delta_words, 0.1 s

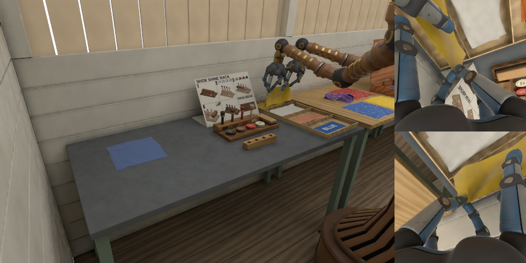R 662 485 1801, -7 99 12, -71 -14 69, 0, tips 0 3 175, 123 0 175, 1 22 175, -123 0 175. L 494 476 1682, -7 99 12, 77 13 -63, 0, tips 0 -4 177, 128 0 172, -1 -24 175, -35 0 179. Base. Camera 640, -1 42 91, 100 1 0

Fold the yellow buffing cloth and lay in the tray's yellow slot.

R right 1 down 8 near 1 tipaway 0t500502498i506500495m500496498r494500495 L down 10 near 1 open 1t500496498i501500499m501506497r499500500 B500500500
